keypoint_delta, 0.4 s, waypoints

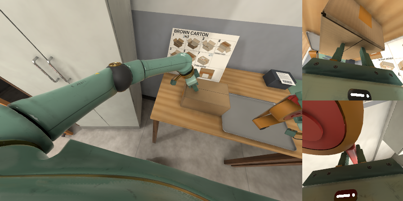R 550 297 225, -15 -31 94, -99 9 -13, 22. L 256 462 413, 57 82 5, -9 0 100, 48. Base. Camera 583, 0 83 56, 100 0 0

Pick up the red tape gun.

R464522566549484485592475502 L500502500499502503499501494 B500500500
